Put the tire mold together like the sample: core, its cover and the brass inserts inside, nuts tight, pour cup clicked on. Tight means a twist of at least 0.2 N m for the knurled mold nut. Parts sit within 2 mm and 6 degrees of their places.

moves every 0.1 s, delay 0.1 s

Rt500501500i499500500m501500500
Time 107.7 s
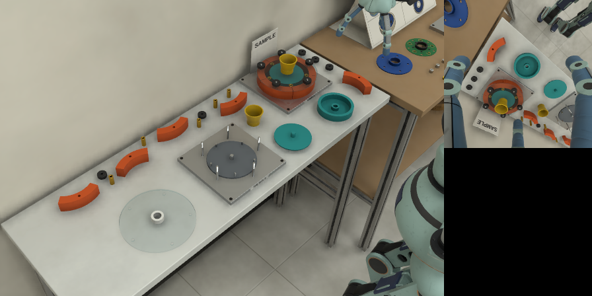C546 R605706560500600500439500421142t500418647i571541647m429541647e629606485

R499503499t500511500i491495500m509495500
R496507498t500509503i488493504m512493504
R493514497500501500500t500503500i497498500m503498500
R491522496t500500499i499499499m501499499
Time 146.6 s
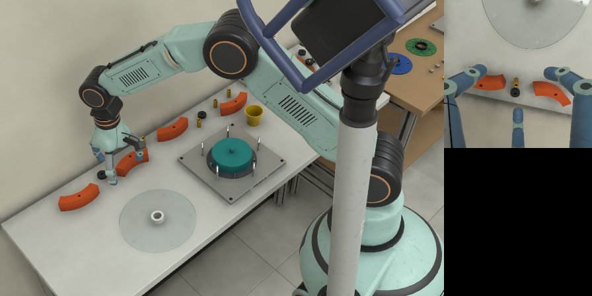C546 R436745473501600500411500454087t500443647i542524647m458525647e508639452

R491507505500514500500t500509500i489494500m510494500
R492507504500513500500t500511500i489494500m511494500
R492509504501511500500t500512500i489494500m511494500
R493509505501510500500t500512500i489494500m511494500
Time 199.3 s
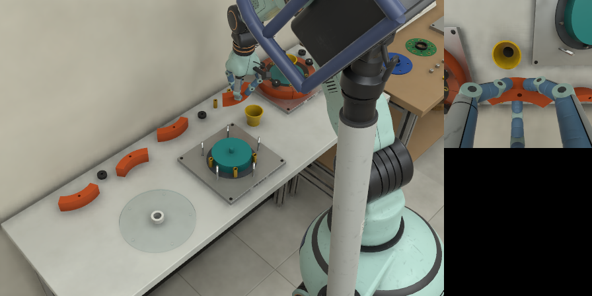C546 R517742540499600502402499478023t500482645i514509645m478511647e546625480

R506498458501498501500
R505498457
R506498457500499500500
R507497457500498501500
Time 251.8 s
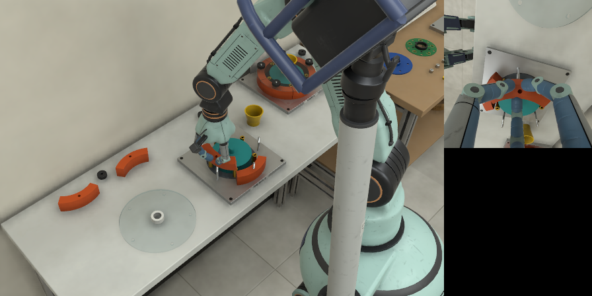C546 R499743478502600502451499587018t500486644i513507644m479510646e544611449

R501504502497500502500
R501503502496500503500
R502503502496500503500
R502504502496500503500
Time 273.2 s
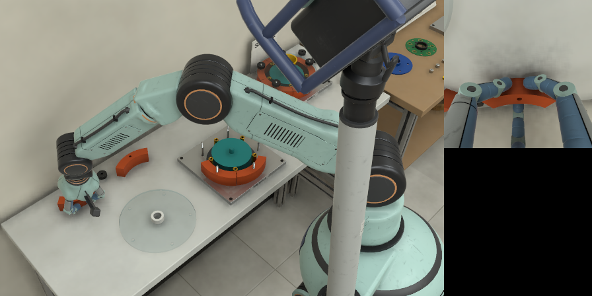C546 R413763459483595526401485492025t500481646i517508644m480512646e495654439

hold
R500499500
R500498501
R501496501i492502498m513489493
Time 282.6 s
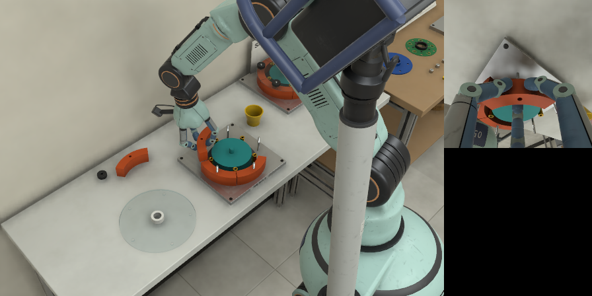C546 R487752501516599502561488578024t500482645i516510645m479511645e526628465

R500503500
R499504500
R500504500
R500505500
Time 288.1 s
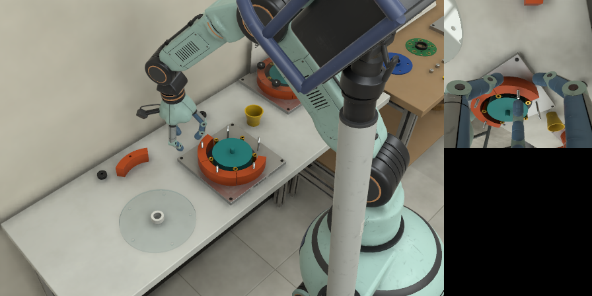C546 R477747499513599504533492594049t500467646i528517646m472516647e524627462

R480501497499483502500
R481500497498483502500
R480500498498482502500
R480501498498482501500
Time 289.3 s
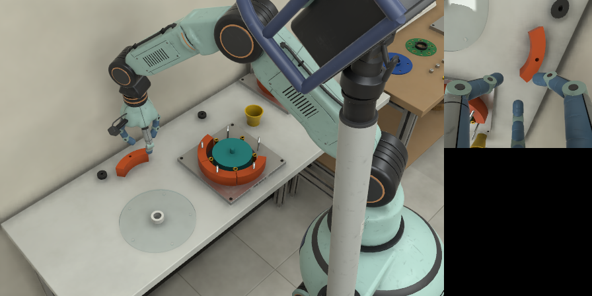C546 R450747496503600503455499589049t500467646i528517646m472516647e513637462

R483502499498486502500
R486504499499488501500
R489505501499490501500
R491506502499493501500
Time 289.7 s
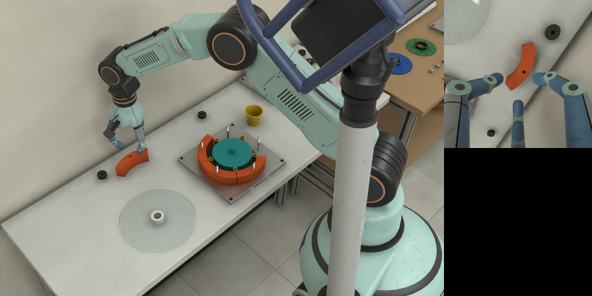C546 R442748495501600500436500577049t500467646i528517646m472516647e510642462

R494507502
R496507501500499501500
R498507501
R499505502
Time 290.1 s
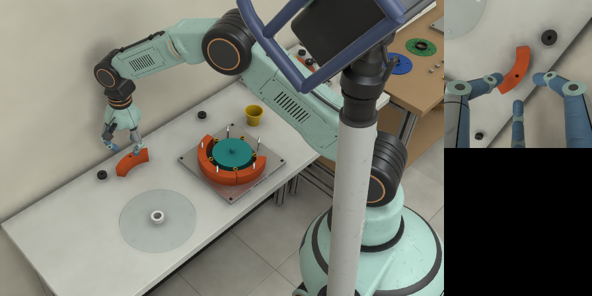C546 R440751496500600500431500572049t500467646i528517646m472516647e508645463

R499504502
hold
R500501500
hold
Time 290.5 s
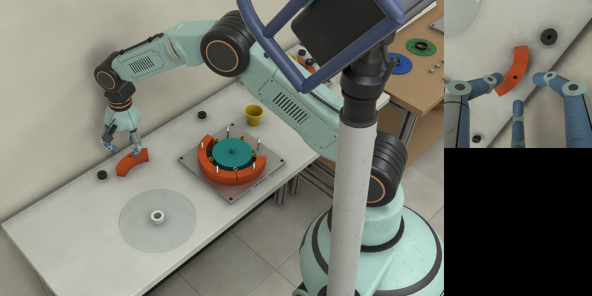C546 R439753497500600500431500572049t500467646i528517646m472516647e507647464

hold
R500501500
R500503500
R499505500500499499500
R499507499
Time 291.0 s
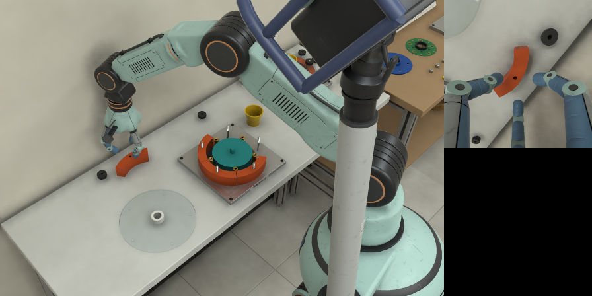C546 R439753497500600500431500572049t500467646i528517646m472516647e507647464

R499509499
R499509500
R499509500
R499509500
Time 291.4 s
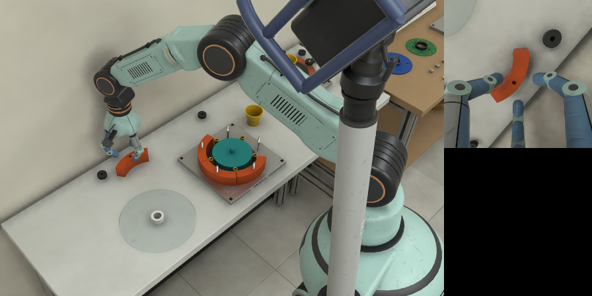C546 R439757497501600500430501572049t500467646i528517646m472516647e506649464

R499509500
R500508501
R500507501
R500507500
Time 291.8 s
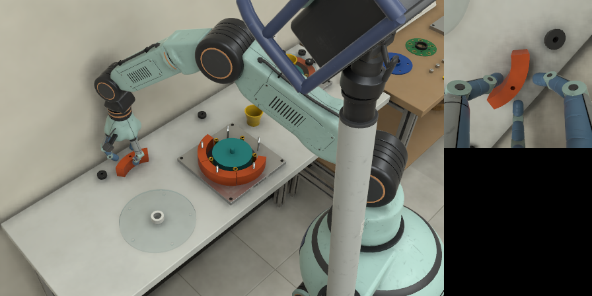C546 R438761497501600500430501572049t500467646i528517646m472516647e504652465

R500506499
R500504500
R500501500
hold
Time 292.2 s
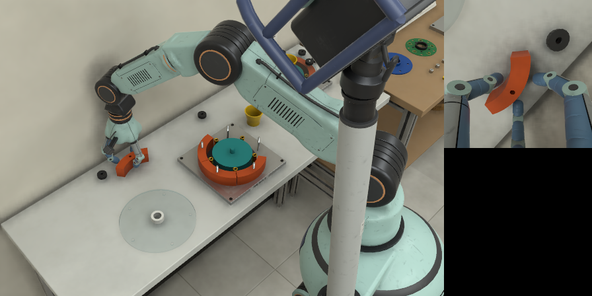C546 R438763497501600500430501572049t500467646i528517646m472516647e504653465

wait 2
Rt500511500i490494500m510494500
hold
Rt500512500i490494500m511494500
Rt500501499i498499499m502499499
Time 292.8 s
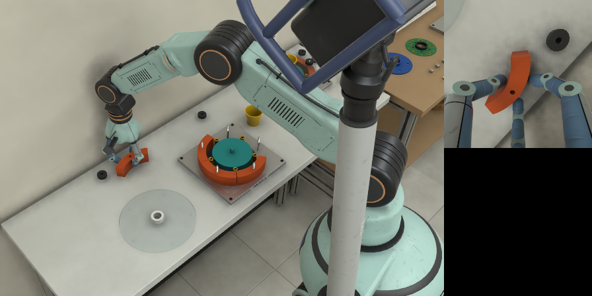C546 R438763497501600500430501572034t500475647i522513647m478513647e504653465

Rt500504498i495497498m505496497
Rt500508496i491494495m510493494
Rt500511496i488492494m512492494
Ri491493495
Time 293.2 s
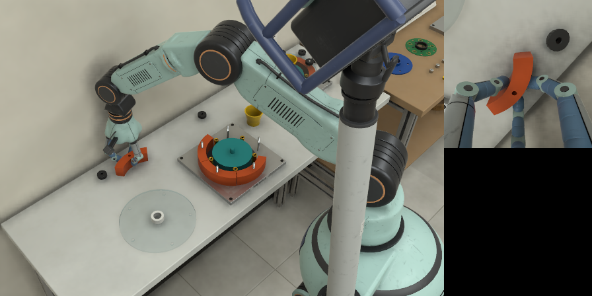C546 R438763497501600500430501572026t500477646i517511646m482511646e504653465

Rt500512495
Ri494494497m507492496
hold
Ri494493497m506491496
hold
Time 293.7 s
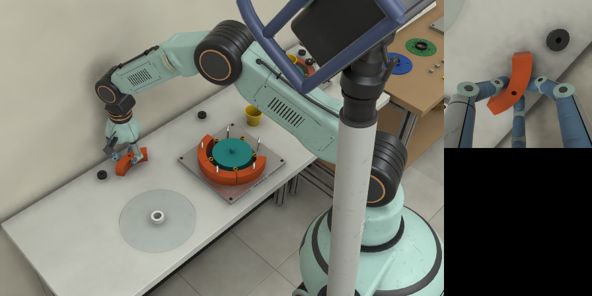C546 R438763497501600500430501572023t500478646i515510645m485511645e504653465

hold
hold
Rt500511496i495492496m506490496
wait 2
R500499500
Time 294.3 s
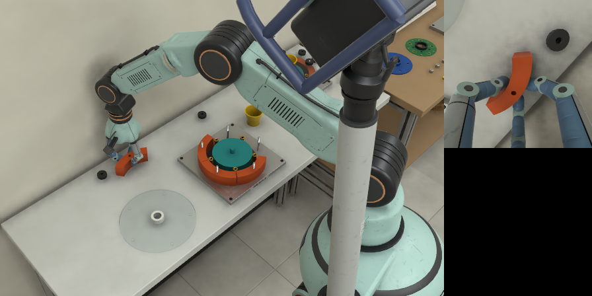C546 R438763497500600500430501572023t500477646i515510645m484510645e504653465

R500498500
R500496500t500512495i496492497m505491496
R501493499
R504489500500501500500
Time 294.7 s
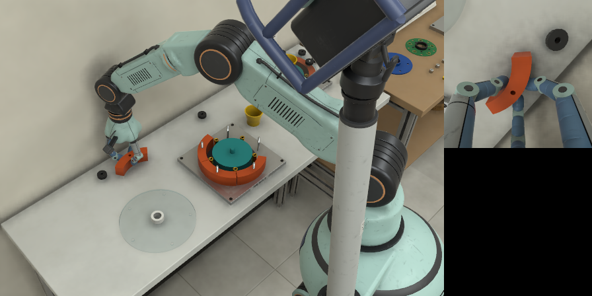C546 R438762497500600500430501572023t500477647i515509644m484509645e504652465

R508485501500502500500
R511479501500503500500i497492498m504491497
R513475501500505500500
R517473502499507500500
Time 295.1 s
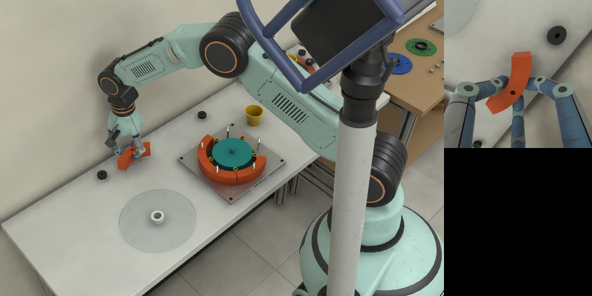C546 R441755497500600500432500573024t500477647i515509645m484509645e507647464

R522474504499508499500
R528478507499509499500
R532482510499509499500
R535487511499510499500t500513494i498492497
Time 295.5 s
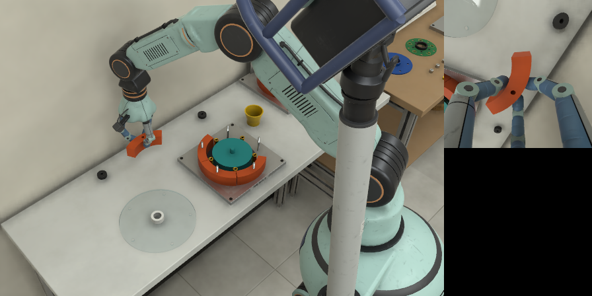C546 R451745498500600499441501581024t500477647i515509645m484509645e515636463

R536491512499510499500
R538497514499510499500
R539501516499510499500
R539502516499510499500
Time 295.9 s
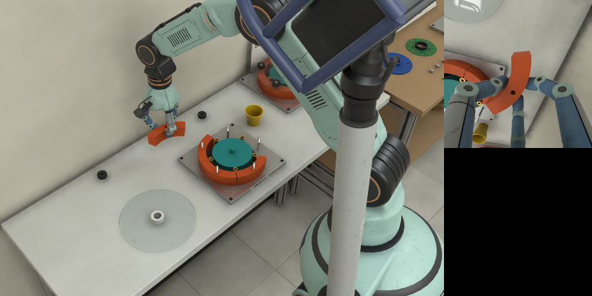C546 R466741504500600497454502589024t500476646i516509645m484509645e525628465

R538501516499510500500
R539501515499510499500
R539500516500510499500
R538500516500510499500
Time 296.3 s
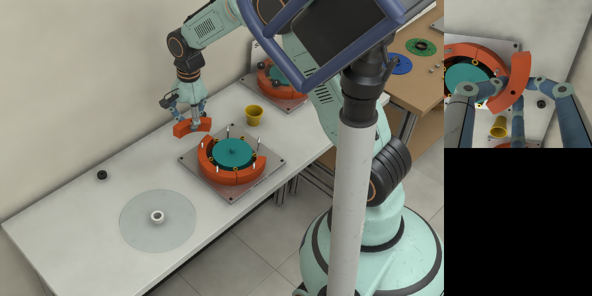C546 R484742511500600496468504595024t500476646i516509645m484509645e533624467

R536499515499509499500
R531500513499508499500
R526502510500507499500
R519503507500505499500
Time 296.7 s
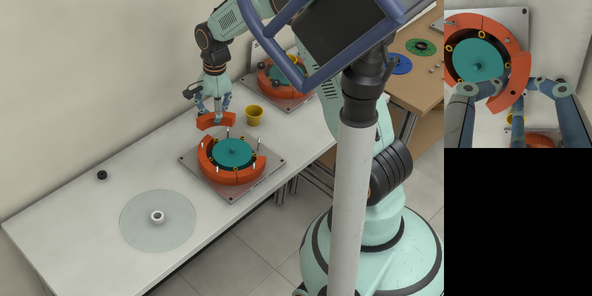C546 R498742516500600495480505598024t500476646i516509645m484509645e540621469

R514504505500504500500
R508504504500502500500
R504504503
R502504501
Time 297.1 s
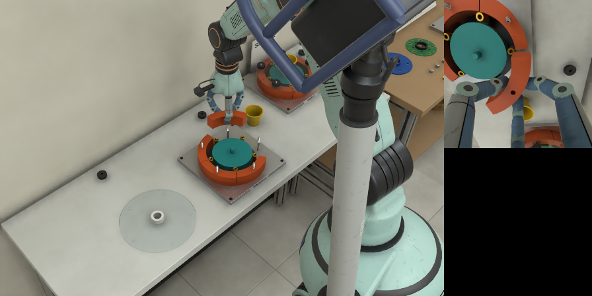C546 R506743519500600495487505599024t500477646i516509645m484509645e542621471

R501503500
R500502500
hold
hold
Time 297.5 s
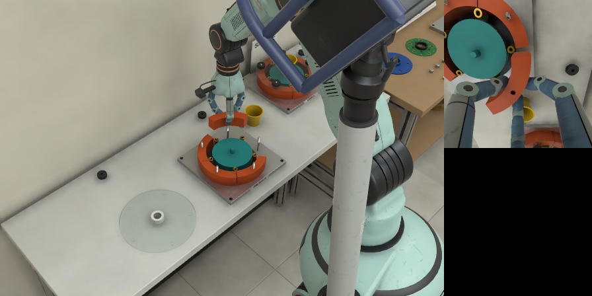C546 R506745520500600495487505599024t500477646i516509645m484509645e542622472

R500500500
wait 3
R500501499500501499500
hold
R500502500500500499500
R500502500
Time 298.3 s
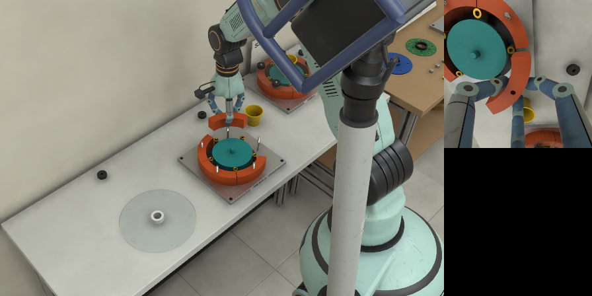C546 R506745520501600495488505599024t500477646i516509645m484509645e541622472

R500503500
R500504500
R500505500
R500505500
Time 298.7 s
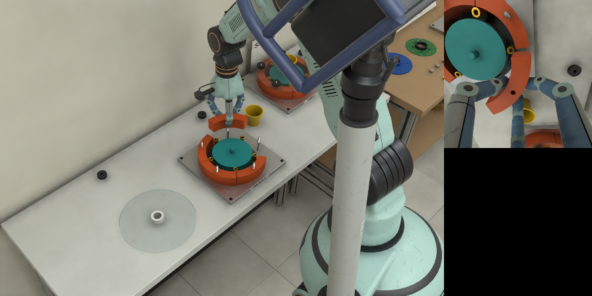C546 R506747520502600495488506599024t500477646i516509645m484509645e541623472

R500506500
R500506500
R500505500
R500505500
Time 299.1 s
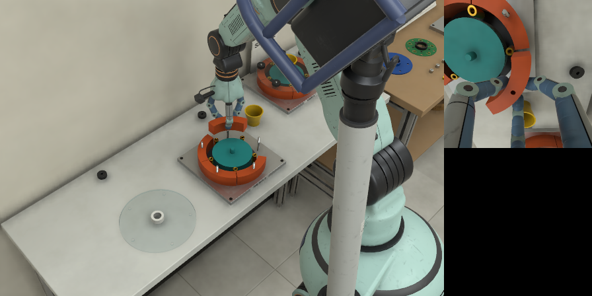C546 R506749520502600495488506599024t500476646i516509645m484509645e540624474

R500505501
R500506501
R501506501
R501506500
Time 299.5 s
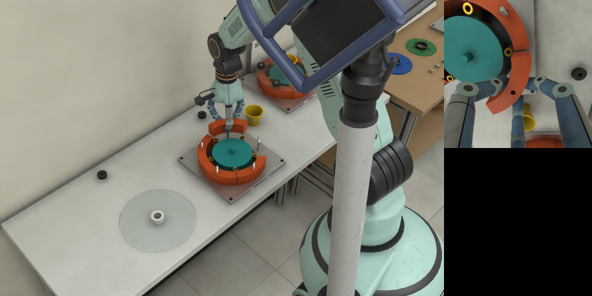C546 R506751520502600495488506599024t500476646i516509645m484509645e539625475

R500505500
R500505500
R500505500
R500506500
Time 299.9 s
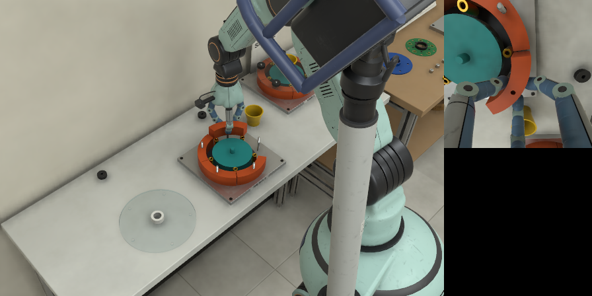C546 R506754520502600495488506599024t500476646i516509645m484509645e538626476

R500506500
R500506500
R500505500
R500505500
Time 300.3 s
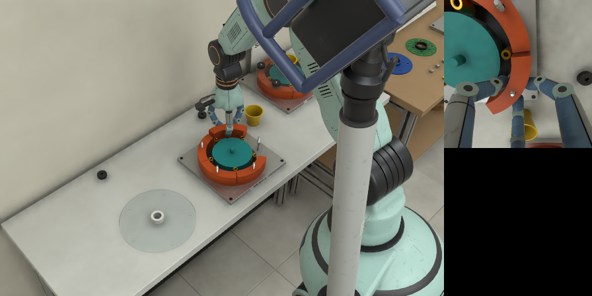C546 R506757520502600495488506599024t500476646i516509645m484509645e537628477

R500504499
R500503499
hold
hold
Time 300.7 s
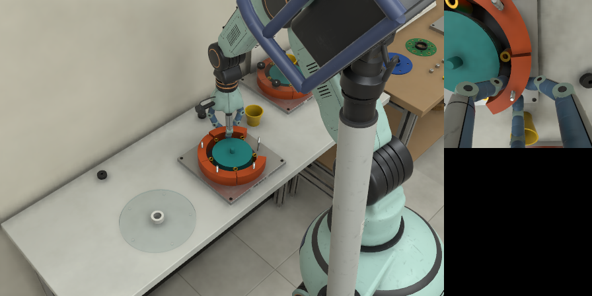C546 R506758520502600495488505599024t500476646i516509645m484509645e537629478

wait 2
R499500500
R499501500
R499502500
R500502500
R500502500
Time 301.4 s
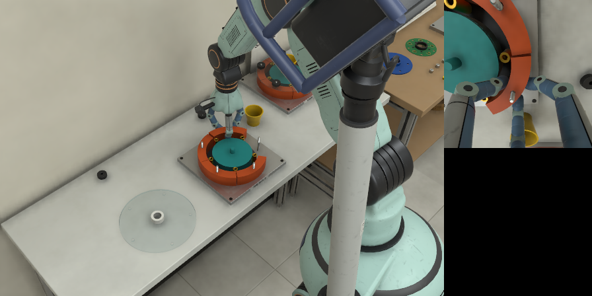C546 R506759520502600495488506599024t500476646i516509645m484509645e537629478

hold
hold
Ri497495498m504493497
R500499500t500506498i499497499m501496499
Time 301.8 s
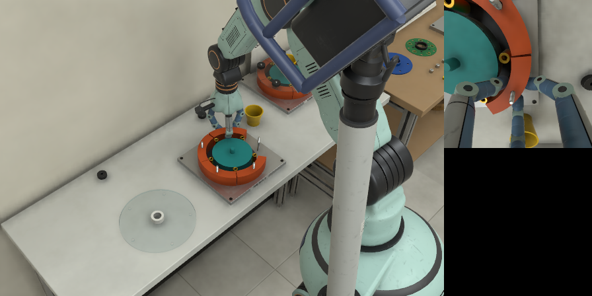C546 R506759520502600495488506599024t500476646i516509645m484509645e536629478

R500498499t500499500i501500500m499500500
R500496499t500497500i502501500m498501500
R500494500t500497500i503501500m497501500
R500493500
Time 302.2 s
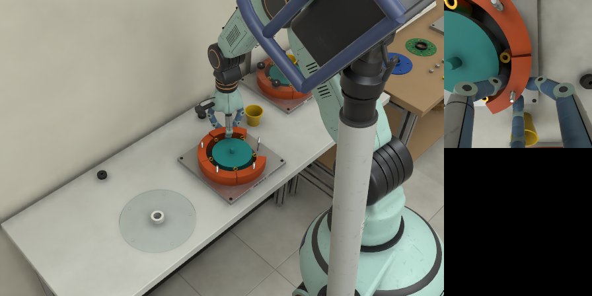C546 R506759520502600495488505599026t500475647i516510645m483510646e537629478

R500491500
R500488499t500501500
R500485499i502501500m498501500
R500485500i503502501m497502501
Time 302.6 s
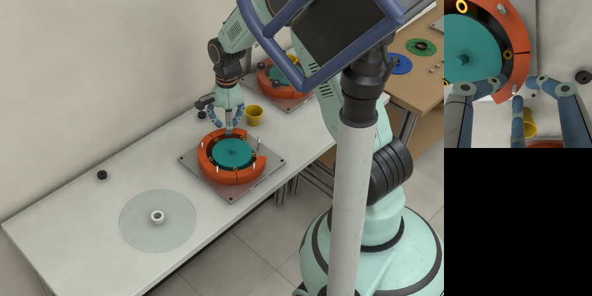C546 R506754519501600495488505599030t500473647i519510645m481511646e538626476

R500486501i503502501
R500488500i503502501m498502501
R501491499i502501501
R501495499m499501500
